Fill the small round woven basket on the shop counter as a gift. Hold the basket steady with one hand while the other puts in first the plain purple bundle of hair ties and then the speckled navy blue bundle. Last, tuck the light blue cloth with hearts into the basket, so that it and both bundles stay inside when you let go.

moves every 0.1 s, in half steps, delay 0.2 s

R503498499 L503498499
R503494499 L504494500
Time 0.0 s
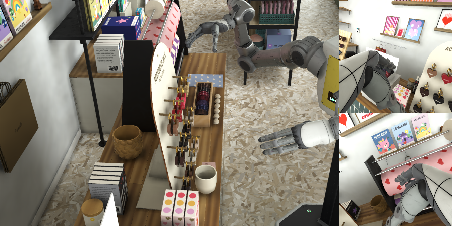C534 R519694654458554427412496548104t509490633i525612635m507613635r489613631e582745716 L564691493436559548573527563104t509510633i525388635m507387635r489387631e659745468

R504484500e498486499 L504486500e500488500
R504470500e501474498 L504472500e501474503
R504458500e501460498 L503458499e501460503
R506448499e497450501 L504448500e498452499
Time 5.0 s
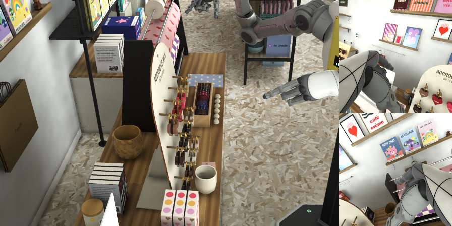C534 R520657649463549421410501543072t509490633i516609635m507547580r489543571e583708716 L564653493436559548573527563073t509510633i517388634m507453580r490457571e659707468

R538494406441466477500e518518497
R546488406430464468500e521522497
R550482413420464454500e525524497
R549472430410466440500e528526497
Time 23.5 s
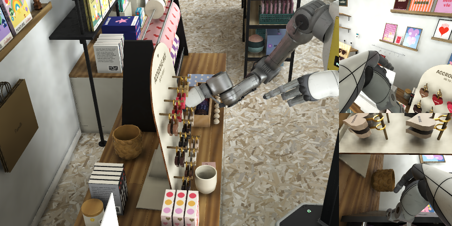C534 R486752620429563532444478420025t514520634i517577636m507547580r489543571e594743685 L564653492436559548573527563073t509510633i517388634m507453580r490457571e659707468

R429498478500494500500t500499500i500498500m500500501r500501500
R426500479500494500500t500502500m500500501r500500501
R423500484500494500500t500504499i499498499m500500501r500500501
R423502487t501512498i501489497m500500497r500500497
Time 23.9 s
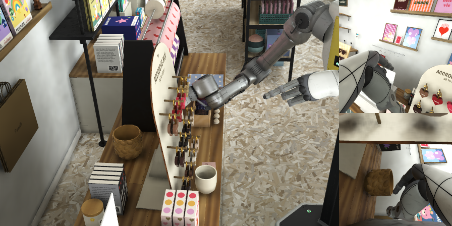C534 R469752615428563530447478418020t514524634i517573635m507547580r489544571e579739678 L564653492436559548573527563073t509510633i517388634m507453580r490457571e659707468

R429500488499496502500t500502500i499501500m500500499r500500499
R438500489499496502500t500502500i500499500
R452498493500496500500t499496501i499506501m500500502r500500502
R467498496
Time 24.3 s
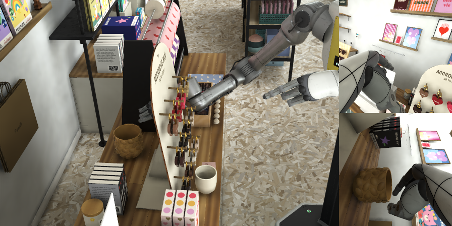C534 R455753612427563529448478417009t516532633i517567634m507547579r489544570e570736673 L564653492436559548573527563073t509510633i517388634m507453580r490457571e659707468

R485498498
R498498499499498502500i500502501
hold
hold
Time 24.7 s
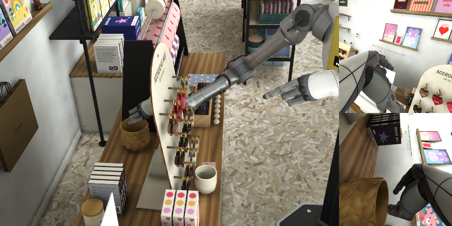C534 R447754611427563527450478416016t515528634i516573635m507547580r489544572e565733670 L564653493436559548573527563073t509510633i517388634m507453580r490457571e659707468

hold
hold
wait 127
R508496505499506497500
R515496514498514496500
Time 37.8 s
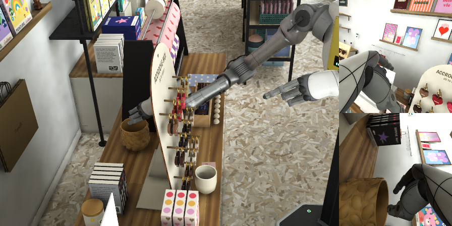C534 R447754611427562527450478416017t515528634i517574636m507547580r489544572e565733670 L564653493436559548573527563073t509510633i517388634m507453580r490457571e659707468

R520496517498518496500
R521498518498518496500
R521496518498518496500
R521496518498518496500
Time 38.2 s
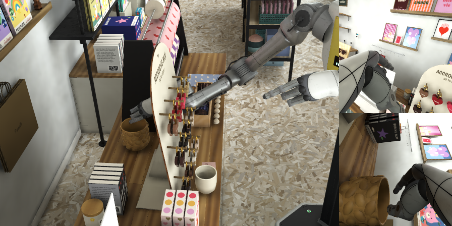C534 R449754613430564531444478420017t515528634i517574636m507547580r489544572e567735669 L564653493436559548573527563073t509510633i517388634m507453580r490457571e659707468

R521496518498520496500
R520498520498520496500
R521504518498518496500
R518508516499516497500
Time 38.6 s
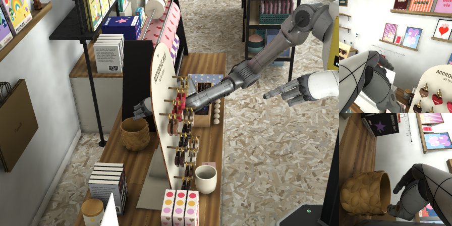C534 R454754618438568539432478430017t515528634i517574636m507547580r489544572e571739667 L564653493436559548573527563073t509510633i517388634m507453580r490457571e659707468

R512516510499510497500
R507522504
R504526500
R503526499
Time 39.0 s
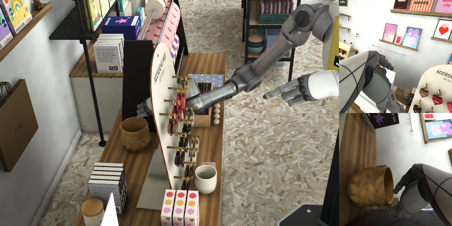C534 R456756621443569544426479437017t515528634i517574636m507547580r489544572e573741665 L564653492436559548573527563073t509510633i517388634m507453580r490457571e659707468

R503524499
R503520499
R503510499
hold
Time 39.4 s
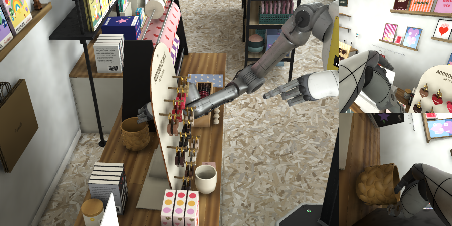C534 R457762621443570544425479437017t515528634i517574636m507547580r489544572e575743664 L564653492436559548573527563073t509510633i517388634m507453580r490457571e659707468

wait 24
Rt500502500i499497500
Rt501505500i500494500
Ri500494500
Rt501504500i501493499
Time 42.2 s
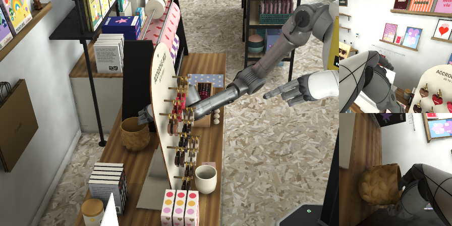C534 R456763621443569544425479437015t515529634i516573636m507547580r489544572e575743663 L564653492436559548573527563073t509510633i517388634m507453580r490457571e659707468

Rt501503501i501494500
Rt500503500i500495500
Rt501504500i500495500
Rt501505500i501494500
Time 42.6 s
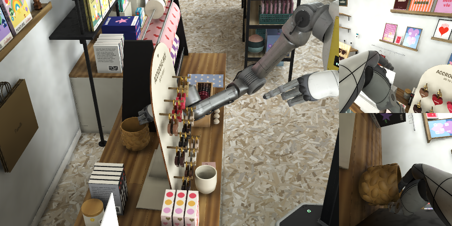C534 R456763621443569544425479437006t516534635i517564636m507547580r489544572e575743663 L564653492436559548573527563073t509510633i517388634m507453580r490457571e659707468

Ri501495500
Rt501505500i501494500
Rt501505500
Rt500505498i500495498
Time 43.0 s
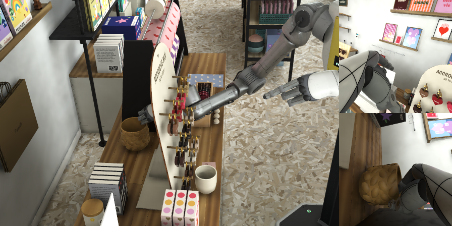C534 R456763621443569544425479437000t517539635i518558636m507547580r489544572e575743663 L564653492436559548573527563073t509510633i517388634m507453580r490457571e659707468

Rt501512496i502488495m500500497r500500497
Rt502516494i503483493
Rt501510497i502491497m500500496r500500497
Rt500508497i501492497m500500497r500500497
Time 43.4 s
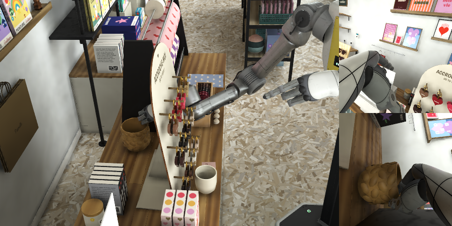C534 R456763621443569544425479437000t517540634i518556635m507547579r489544570e575743663 L564653492436559548573527563073t509510633i517388634m507453580r490457571e659707468

Rt501508497m500500497r500500497
Rt501508497m500500497r500500497
Rt500509497m500500497r500500497
hold
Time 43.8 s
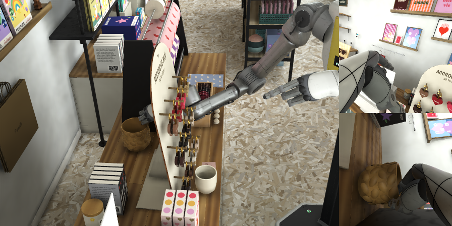C534 R456763621443569544425479437000t517540634i518556635m507547575r489544566e575743663 L564653492436559548573527563073t509510633i517388634m507453580r490457571e659707468

Rt500509497i501493497m500500497r500501497
hold
R503494499t500509497m500500497r500501498
R502486501
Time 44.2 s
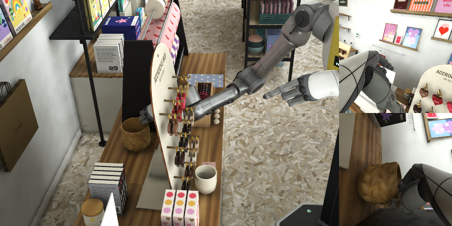C534 R456763621443569544425479437000t517540634i518556635m507547571r489544562e575743663 L564653492436559548573527563073t509510633i517388634m507453580r490457571e659707468

R503476499t500508497m500501498r500501499
R506466499502500501500t500508497i501492497r500502499
R507460497t500509498m500501499
R507460497t500509497
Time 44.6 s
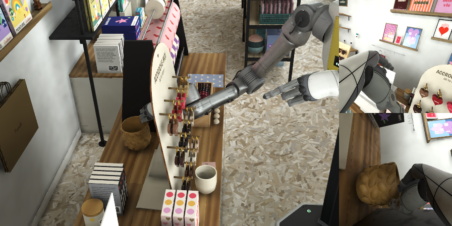C534 R456761621443569544425479437000t517540634i518556635m507548569r489545561e574742664 L564653492436559548573527563073t509510633i517388634m507453580r490457571e659707468

R507466497t501511497i502490497
R505478496t501513496i502487496
R504490498t501515495i503485494
Rt501517494i503484493
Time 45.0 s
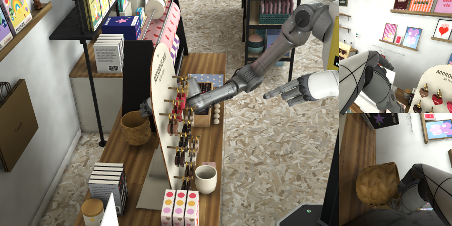C534 R457753620443569544426479437000t517540634i518556636m507548568r489547560e572741665 L564653493436559548573527563073t509510633i517388634m507453580r490457571e659707468

Rt502520493i503483492
Rt502520493
Rt502520492
Rt502519492
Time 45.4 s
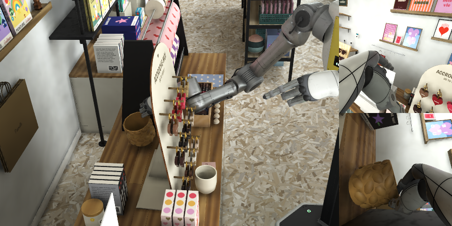C534 R457753620443569545426479437000t517540634i518555635m507548568r489547560e572741665 L564653492436559548573527563073t509510633i517388634m507453580r490457571e659707468

Rt502519493
Rt501519493
Rt501519493
Rt501519493
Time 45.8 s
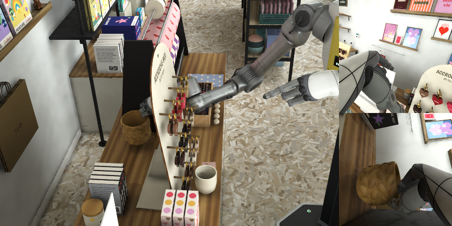C534 R457753620443569545426479437000t517541634i518555635m507548568r489547560e572741665 L564653492436559548573527563073t509510633i517388634m507453580r490457571e659707468

Rt501519493
Rt501519493
Rt501519493
Rt501519493
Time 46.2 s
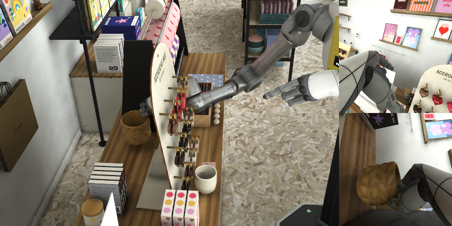C534 R457753620443569545426479437000t517540634i518555635m507548568r489547560e572741665 L564653492436559548573527563073t509510633i517388634m507453580r490457571e659707468

Rt501519493
Rt501519493
Rt501519493
Rt501519493
Rt501519493
Rt501519493
Rt501519493
Rt501519493
Rt501519492
Rt501519492
Rt501519493
Rt501519493
Rt501519493
Rt501519493
Rt501519493
Rt501519493
Rt501520493
Rt501520493
Rt501519492
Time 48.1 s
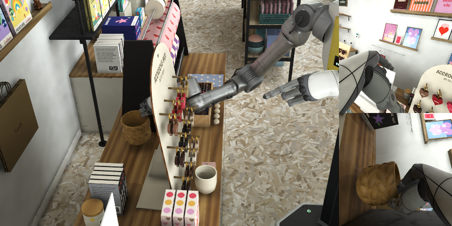C534 R457753620443569545426479437000t517540634i518555635m507548568r489547560e572741665 L564653492436559548573527563073t509510633i517388634m507453580r490457571e659707468

Rt501519492
Rt501519493
Rt501519493
Rt501519493
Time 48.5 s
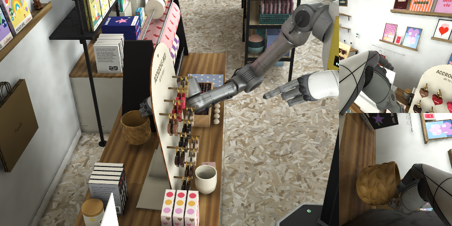C534 R457753620443569545426479437000t517541634i518555635m507548568r489547560e572741665 L564653492436559548573527563073t509510633i517388634m507453580r490457571e659707468

Rt501519493
Rt501519493
Rt501519493
Rt501519493
Rt501519493
Rt501519493
Rt501519493
Rt501519492
Rt501519492
Rt501519493
Rt501519493
Rt501519493
Rt501519493
Rt501519493
Rt501519493
Rt501519493
Rt501519493
Rt501519493
Rt501519493
Rt501519493
Rt501519492
Rt501519492
Rt501519493
Rt501519493
Rt501519493
Rt501519493
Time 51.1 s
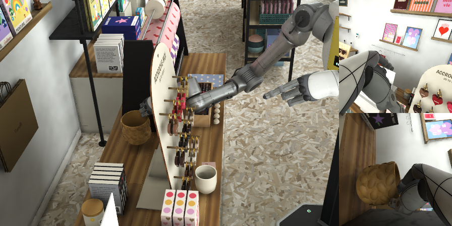C534 R457753620443569545426479437000t517540634i518555635m507548568r489547560e572741665 L564653492436559548573527563073t509510633i517388634m507453580r490457571e659707468

Rt501519493
Rt501519493
Rt501519493
Rt501519493
Rt501519493
Rt501519493
Rt501519493
Rt501519492
Rt501519492
Rt501519493
Rt501519493
Rt501519493
Rt501519493
Rt501519493
Rt501519493
Rt501519493
Rt501519493
Rt501519493
Rt501519493
Rt501519493
Rt501519493
